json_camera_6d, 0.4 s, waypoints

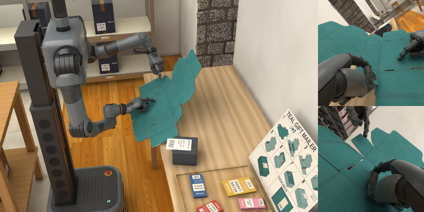R -66 24 2136, 73 43 53, 62 -74 -25, 0, tips 35 77 94, 30 111 120, 6 40 65, -13 38 59. L -9 -181 2226, 17 93 33, -46 -22 86, 0, tips 35 -77 94, 29 -110 121, 6 -40 65, -13 -37 59. Base. Camera 2021, -3 -82 -57
{"right": {"position": [-0.066, 0.024, 2.136], "rotation": [-0.288, -0.510, 0.810, 0.624, -0.742, -0.245], "gripper": 0.000, "thumb": [0.035, 0.077, 0.094], "index": [0.030, 0.111, 0.120], "middle": [0.006, 0.040, 0.065], "ring": [-0.013, 0.038, 0.059]}, "left": {"position": [-0.009, -0.181, 2.226], "rotation": [-0.870, 0.297, -0.393, -0.463, -0.222, 0.858], "gripper": 0.000, "thumb": [0.035, -0.077, 0.094], "index": [0.029, -0.110, 0.121], "middle": [0.006, -0.040, 0.065], "ring": [-0.013, -0.037, 0.059]}, "base": [0.000, 0.000, 0.000]}

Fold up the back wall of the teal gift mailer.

{"right": {"position": [-0.065, 0.027, 2.137], "rotation": [-0.288, -0.505, 0.814, 0.628, -0.741, -0.238], "gripper": 0.000, "thumb": [0.036, 0.074, 0.097], "index": [0.030, 0.108, 0.121], "middle": [0.006, 0.040, 0.065], "ring": [-0.013, 0.037, 0.060]}, "left": {"position": [0.030, -0.165, 2.251], "rotation": [-0.890, 0.276, -0.362, -0.420, -0.188, 0.888], "gripper": 0.000, "thumb": [0.035, -0.078, 0.094], "index": [0.029, -0.110, 0.120], "middle": [0.006, -0.040, 0.065], "ring": [-0.013, -0.037, 0.060]}, "base": [0.000, 0.000, 0.000]}
